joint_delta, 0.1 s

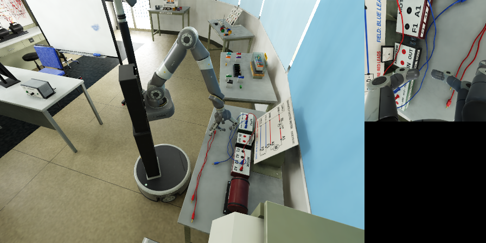R joints 9 28 -19 129 -132 -1 -48, 508 -257 129, 30 -29 -91, -85 34 -39, 25, tips 0 -25 157, 30 125 157, 0 23 160, -30 125 157. Torso joints 813. Base. Camera -4 -1007 1062, 16 70 -70, 97 -25 -3

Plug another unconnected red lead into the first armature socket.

R546508534497546414526499t500500500i500500500m500500500r500500499 B500500500
